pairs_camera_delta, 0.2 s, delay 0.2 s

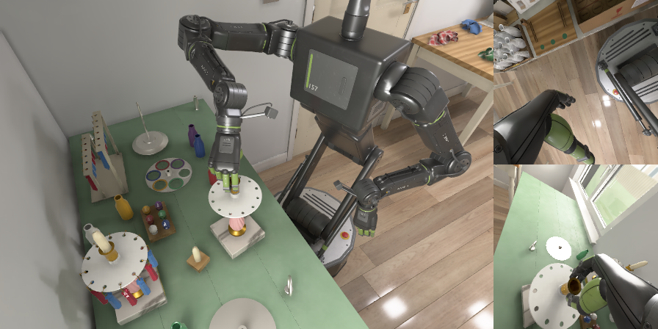R -35 44 785, 1 67 74, -13 73 -67, 23, tips 15 27 124, 24 66 125, 6 65 126, -10 40 59, -21 40 53. L 449 189 1097, 61 6 79, 30 -94 -16, 96, tips 15 12 123, 21 -106 124, 4 -106 125, -13 -107 122, -28 -104 102. Base. Camera 1630, -1 -69 -73

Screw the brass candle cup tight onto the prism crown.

R: position x=+2 y=-2 z=+0 rotation rx=+0.3 ry=+31.8 rz=+35.1 grip=-15 thumb thumb_x=+1 thumb_y=+9 thumb_z=-2 index index_x=-1 index_y=-8 index_z=-2 middle middle_x=+0 middle_y=-8 middle_z=-3 ring ring_x=+0 ring_y=+1 ring_z=-3 little little_x=+0 little_y=+0 little_z=-2 | L: position x=+0 y=+0 z=+0 rotation rx=-0.1 ry=+0.0 rz=+0.0 | base forward=+0 left=+0 turn_left=+0.0
